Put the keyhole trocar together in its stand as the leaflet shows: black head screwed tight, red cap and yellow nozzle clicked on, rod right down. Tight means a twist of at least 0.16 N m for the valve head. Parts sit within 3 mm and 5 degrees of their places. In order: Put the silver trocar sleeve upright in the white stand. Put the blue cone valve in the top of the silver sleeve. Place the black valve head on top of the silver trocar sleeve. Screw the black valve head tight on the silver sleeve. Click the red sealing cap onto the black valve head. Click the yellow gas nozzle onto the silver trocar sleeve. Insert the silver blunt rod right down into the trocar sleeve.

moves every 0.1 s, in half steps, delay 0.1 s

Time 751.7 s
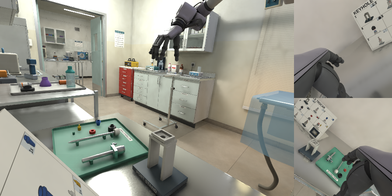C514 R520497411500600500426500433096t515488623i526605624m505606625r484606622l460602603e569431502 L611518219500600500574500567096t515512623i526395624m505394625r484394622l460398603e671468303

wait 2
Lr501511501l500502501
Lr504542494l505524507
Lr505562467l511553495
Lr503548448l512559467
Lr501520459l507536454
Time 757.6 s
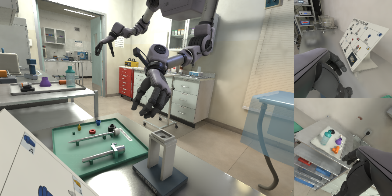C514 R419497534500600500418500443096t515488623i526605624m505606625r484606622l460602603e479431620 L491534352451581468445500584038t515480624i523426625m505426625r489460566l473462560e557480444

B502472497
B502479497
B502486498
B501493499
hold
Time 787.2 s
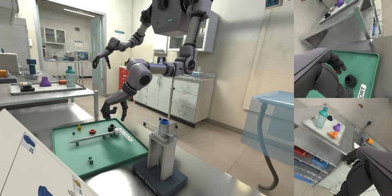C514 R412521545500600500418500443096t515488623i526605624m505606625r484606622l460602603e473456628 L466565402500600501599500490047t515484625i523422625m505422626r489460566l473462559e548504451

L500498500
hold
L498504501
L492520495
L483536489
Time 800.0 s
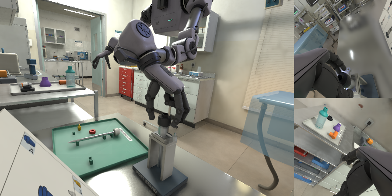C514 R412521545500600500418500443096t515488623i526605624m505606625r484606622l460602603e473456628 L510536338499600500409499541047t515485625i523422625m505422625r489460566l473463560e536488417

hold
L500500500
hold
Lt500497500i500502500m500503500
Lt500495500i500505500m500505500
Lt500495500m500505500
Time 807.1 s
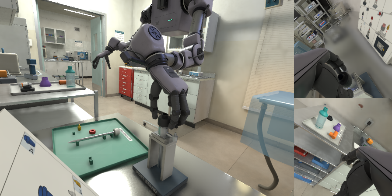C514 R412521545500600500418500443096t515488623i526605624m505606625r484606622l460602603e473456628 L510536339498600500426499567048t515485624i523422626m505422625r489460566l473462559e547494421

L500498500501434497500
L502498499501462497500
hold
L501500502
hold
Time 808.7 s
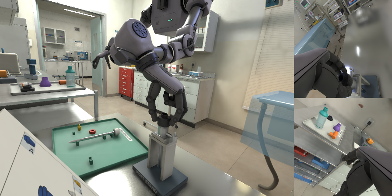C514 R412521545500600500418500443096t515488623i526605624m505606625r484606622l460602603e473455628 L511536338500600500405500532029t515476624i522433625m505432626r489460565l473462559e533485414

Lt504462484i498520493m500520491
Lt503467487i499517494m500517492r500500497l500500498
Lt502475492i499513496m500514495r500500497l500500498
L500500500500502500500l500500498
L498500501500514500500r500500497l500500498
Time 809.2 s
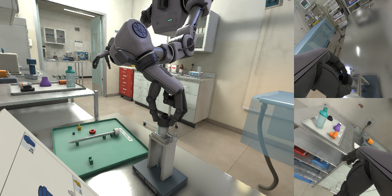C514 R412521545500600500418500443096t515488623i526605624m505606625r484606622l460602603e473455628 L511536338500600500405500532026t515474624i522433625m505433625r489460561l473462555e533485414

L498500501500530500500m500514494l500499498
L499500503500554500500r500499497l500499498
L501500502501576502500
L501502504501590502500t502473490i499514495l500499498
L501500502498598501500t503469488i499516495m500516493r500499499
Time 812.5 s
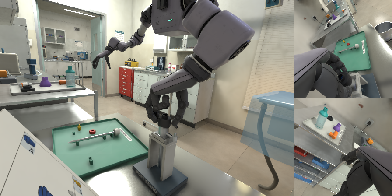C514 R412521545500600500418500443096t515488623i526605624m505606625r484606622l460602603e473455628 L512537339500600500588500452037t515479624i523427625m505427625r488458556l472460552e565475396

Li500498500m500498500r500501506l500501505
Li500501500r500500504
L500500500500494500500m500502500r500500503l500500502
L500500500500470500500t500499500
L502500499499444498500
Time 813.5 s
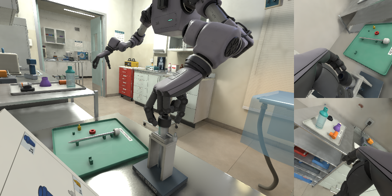C514 R412521545500600500418500443096t515488623i526605624m505606625r484606622l460602603e473455628 L512537339501600501594498535047t515484624i523422625m505422625r489460566l473462559e588481408

L496500501499400503500
L496500499498396501500
L497500499497392499500
L497500497497390499500
L497500499497392499500
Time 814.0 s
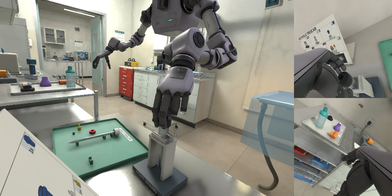C514 R412521545500600500418500443096t515488623i526605624m505606625r484606622l460602603e473456628 L511536339499600501525499597047t515484624i523422625m505422625r489460566l473462559e573494421

L497500499499390498500
L497500499499390498500
L497500499501392496500
L500500500501392496500
L499498498499404496500
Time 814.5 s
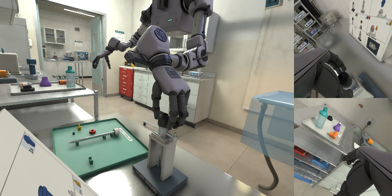C514 R412521545500600500418500443096t515488623i526605624m505606625r484606622l460602603e473456628 L511537339498600500439499579047t515484624i523422625m505422625r489460566l473462559e549494422

L499498498499422498500
L500498500501452497500
hold
hold
L501500502500500500500
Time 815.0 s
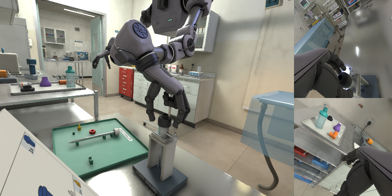C514 R412521545500600500418500443096t515488623i526605624m505606625r484606622l460602603e473455628 L511536338500600499405500532047t515484624i523422625m505422625r489460566l473462559e533486415

hold
hold
Lt500496500i500504500m500504500
Lm500505500
Lt500496500i500505500m500505500
Lt500496500i500504500m500505500
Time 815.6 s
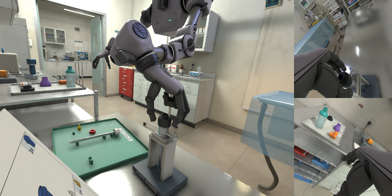C514 R412521545500600500418500443096t515488623i526605624m505606625r484606622l460602603e473455628 L511536339500600499405500532041t515481624i523425625m505425625r489460566l473462559e533486415

Li500504500m500505500
Lt500497500i500504500m500505500
Lt500497500i500504500m500502500
Lt500497500i500504500m500499500
Lt500499500i500501500m500502500
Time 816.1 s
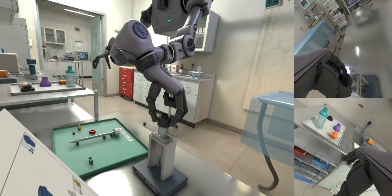C514 R412521545500600500418500443096t515488623i526605624m505606625r484606622l460602603e473455628 L511536339500600499405500532031t515477624i522431626m505431625r489460566l473462559e533486415

Lt501483496i499508498m500510497r500499498l500500499
Lt503469489i499516495m500516494r500500497l500500497
Lt504462484i498520493m500519491r500500497
Lt504464485r500500497l500500498
Lt505463484i498521493m500520491r500500497l500500498
L500500500500508500500r500500497l500500498
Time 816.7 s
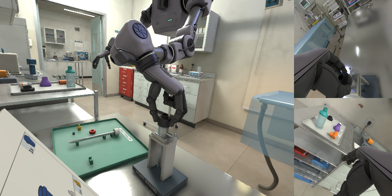C514 R412521545500600500418500443096t515488623i526605624m505606625r484606622l460602603e473455628 L511537339500600499405500532026t515474624i522433625m505433625r489460562l473462556e533486415

L500500500500522500500r500500497l500500498
L501500502500544500500
L500500500500568500500r500499498l500499498
L501502502500590500500
L501502502501608502500
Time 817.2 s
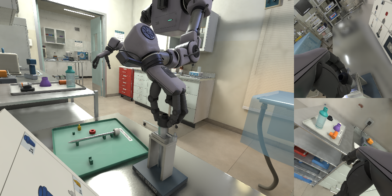C514 R412521545500600500418500443096t515488623i526605624m505606625r484606622l460602603e473455628 L510536339500600500426500568026t515474624i522433625m505433625r488459558l473462553e541491419

L501502502501614502500r500499499l500499498
L501502502500618500500
L501502502501618502500
L503502503501618502500r500499499l500499500
L503502503501614502500
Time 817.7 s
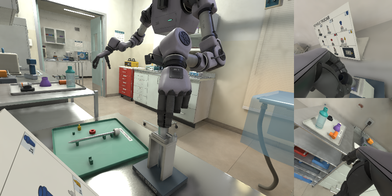C514 R412521545500600500418500443096t515488623i526605624m505606625r484606622l460602603e473455628 L511537339501600500525500597026t515474624i522433625m505433625r488458557l472460551e571495422

L503502503501612504500
L503502503503608503500
L505502502503600501500
L504502501503596501500
L506502500503600501500
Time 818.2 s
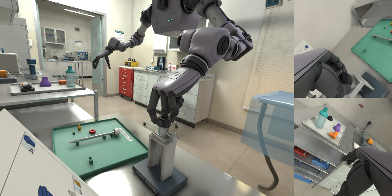C514 R412521545500600500418500443096t515488623i526605624m505606625r484606622l460602603e473455628 L511537339501600499595500531025t515473624i522433625m505433625r488457556l472460551e588481408

L506502498503602501500
L504502499504590499500
L503502501504570499500
L503502501502540499500
L503502503502514499500
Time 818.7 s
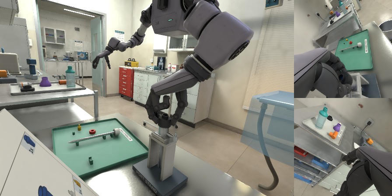C514 R412521545500600500418500443096t515488623i526605624m505606625r484606622l460602603e473456628 L512537339499600499589500455025t516474624i522433625m505433625r488457556l472460551e568475397

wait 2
L501502502t502470489i499517495m500516494
Lt501488497i500506498m500506498
Lt501500500i500499500m500499500
Lt500501500
hold
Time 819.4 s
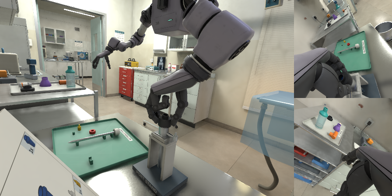C514 R412521545500600500418500443096t515488623i526605624m505606625r484606622l460602603e473455628 L512537339499600500588500453028t516475624i522432625m505432625r488457556l472460551e566475396

Lt500500499i500499500m500499500
Lt500502500i500498500m500498500
Lt500506500i501493500m500494500r500501502l500501502
Lt500509501i501491500m500490500r500501505l501502505
Lt500507500i501494500r500501505l501502506
Lt500503500i500498500m500497500r500501506
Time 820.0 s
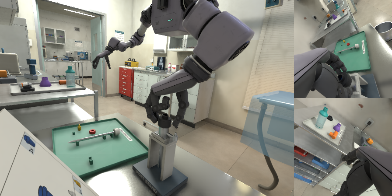C514 R412521545500600500418500443096t515488623i526605624m505606625r484606622l460602603e473455628 L512537339500600500588500453042t515482624i523424625m505425625r488458558l473461553e566475396

Lm500501500r500501505l500501503
L500500500500498500500r500501504
L499498498500476500500
L499498498499450498500l500500501
L502500499499426498500
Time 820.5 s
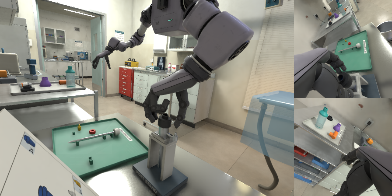C514 R412521545500600500418500443096t515488623i526605624m505606625r484606622l460602603e473455628 L511537339500600500591500460047t515485624i523422625m505422625r489460566l473463559e568475397

L500500500500406500500
L499500503499400503500
L497500503499402503500
L494500502499402503500
L496500501499400503500
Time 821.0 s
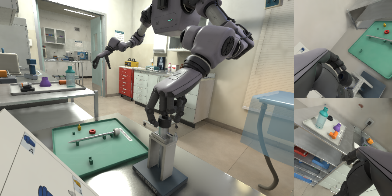C514 R412521545500600500418500443096t515488623i526605624m505606625r484606622l460602603e473455628 L512537339501600501588499548047t515485624i523422625m505422625r489460566l473463559e587483410

L496500501498398501500
L497500499497392499500
L496498499497390499500
L497498499497392499500
L499500498499390498500
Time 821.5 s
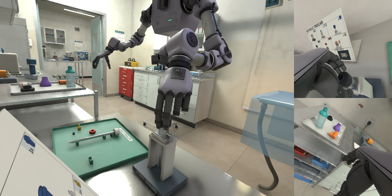C514 R412521545500600500418500443096t515488623i526605624m505606625r484606622l460602603e473456628 L511537339499600501519499598047t515485624i523422625m505422625r489460566l473463559e574494421

L497500499499390496500
L497498499499392496500
L497498499499392498500
L499498498501402497500
L499498498501418497500
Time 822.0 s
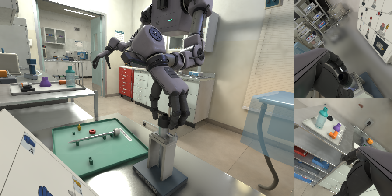C514 R412521545500600500418500443096t515488623i526605624m505606625r484606622l460602603e473456628 L511537339498600500421499562047t515485624i523422625m505422625r489460566l473463559e540491418

L500498500501444497500
L500498500501474497500
hold
hold
hold
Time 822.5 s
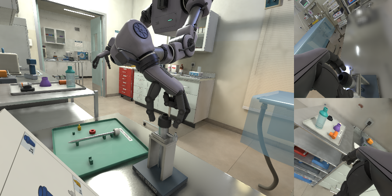C514 R412521545500600500418500443096t515488623i526605624m505606625r484606622l460602603e473455628 L511537339499600500405499532047t515485624i523422625m505422625r489460566l473463559e533486414

L500500500t500497500i500503500m500504500
Lt500495500i500505500m500505500
Li500505500m500505500
Lt500496500i500505500m500505500
Lt500497500i500505500m500505500
Lt500497500i500505500m500505500
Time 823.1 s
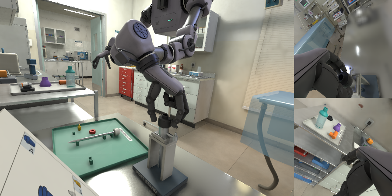C514 R412521545500600500418500443096t515488623i526605624m505606625r484606622l460602603e473455628 L511537339500600500405500532035t515479624i523429625m505429625r489460566l473463559e533486414

Lt500497500i500505500m500505500
Lt500496500i500501500m500502500
Lt500494499i500504499m500503499
Lt501479495i499511497m500510496r500500498l500500498
L498500501500506500500t503465487i499519494m500517492r500500497
L498500501500518500500t504462484i498520493m500519491r500500497l500500497
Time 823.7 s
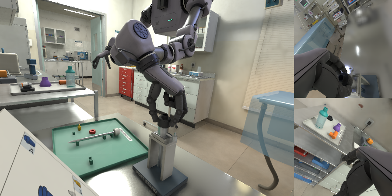C514 R412521545500600500418500443096t515488623i526605624m505606625r484606622l460602603e473455628 L511537339500600500406500534027t515475624i522433625m505433625r489460564l473463558e533486415

L500500500500540500500t505462484i498522492m500520491r500500497
L500500500500564500500r500500497l500500498
L501500502500582500500r500500497l500500498
L501500502500594500500r500499497l500500498
L501500502498600501500
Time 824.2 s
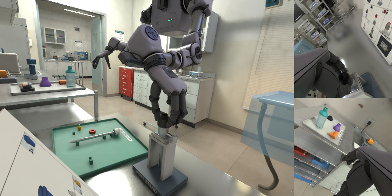C514 R412521545500600500418500443096t515488623i526605624m505606625r484606622l460602603e473455628 L511537339500600501436500577026t515474624i522433625m505434625r489460560l473463555e544493420

L501500502499600503500r500499498l500499498
L501502502501602502500
L503502501501600502500r500499498l500499498
L503500503501600502500
L503502503501598502500
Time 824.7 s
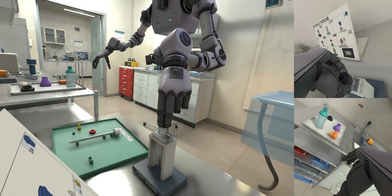C514 R412521545500600500418500443096t515488623i526605624m505606625r484606622l460602603e473455628 L511537339501600500524500597026t515474624i522433625m505434625r488458556l473462552e572495422

L503502501503602501500r500499499l500499499
L503502501503598501500
L504502501503600501500
L504502501503600501500
L506502500503598501500
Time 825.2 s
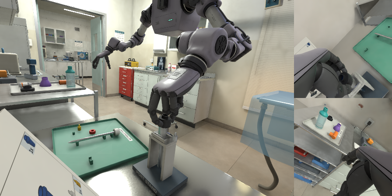C514 R412521545500600500418500443096t515488623i526605624m505606625r484606622l460602603e473455628 L511537339501600499593499538026t516474624i522433625m505434625r488457555l472461551e587482409

L506502500503602501500
L504502501504594501500
L504502501504578499500
L503502501502554499500
L503502501502526499500
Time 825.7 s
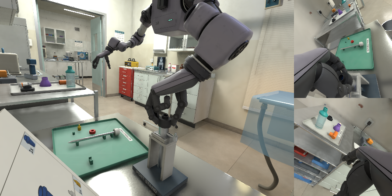C514 R412521545500600500418500443096t515488623i526605624m505606625r484606622l460602603e473456628 L511537339500600499591500458026t516474624i522433625m505434625r488457555l472461551e570476398

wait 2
Lt503471490i499517495m500515494l500499500
Lt501490498i500506499m500505499
Lt500501500i500499500m500499500l500501500
Ll500501500
hold
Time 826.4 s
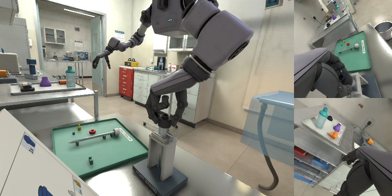C514 R412521545500600500418500443096t515488623i526605624m505606625r484606622l460602603e473455628 L512537339500600500588500452029t516476624i522431626m505432625r488457555l472461551e565475396

Lt500501500i500500499m500500499
Lt500503500i500498500m500498500
Lt500507500i501494500m500494500r500501503l500501502
Lt499508500i501490500m500489500r500503506l500501504
Li501493500m500490500r500502507l500502505
Li500498500m500497500r500501506l500501505
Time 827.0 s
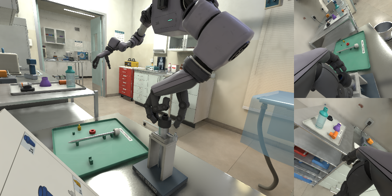C514 R412521545500600500418500443096t515488623i526605624m505606625r484606622l460602603e473455628 L512537339500600500588500452048t515484624i523421625m505421625r489459561l473462555e565475396

Lr500500504l500500504
L500500500500496500500t500499500m500502500r500500503l500500503
L500500500500472500500t500499500
L500500500500446500500
L503500501500422500500
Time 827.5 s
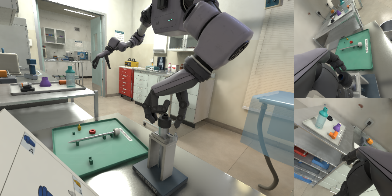C514 R412521545500600500418500443096t515488623i526605624m505606625r484606622l460602603e473455628 L512537339500600500594500465047t515484624i523422625m505422625r489459566l473463559e568475397

L500500500500406500500
L499500503501400502500
L495500504499400503500
L494500502497400503500
L496500501498400501500
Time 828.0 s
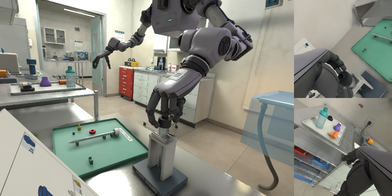C514 R412521545500600500418500443096t515488623i526605624m505606625r484606622l460602603e473455628 L512537339501600501587499550047t515484624i523422625m505422625r489459566l473463559e587481408

L498500501498396501500
L496500499497394499500
L497500499497394499500
L497500499497392499500
L499500498499392498500
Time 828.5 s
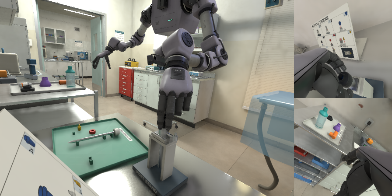C514 R412521545500600500418500443096t515488623i526605624m505606625r484606622l460602603e473456628 L511537339499600501508499600047t515484624i523422625m505422625r489459566l473463559e573494422

L497500499499390498500
L497500499499390498500
L497500499501392497500
L499498498501404496500
L500496500501420496500
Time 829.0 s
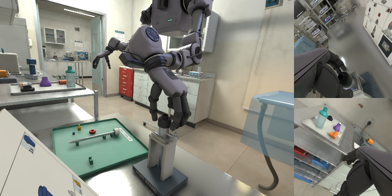C514 R412521545500600500418500443096t515488623i526605624m505606625r484606622l460602603e473456628 L511537339498600500420499560047t515484624i523422625m505422625r489459566l473463559e544493420

L501498502501448497500
hold
hold
hold
hold
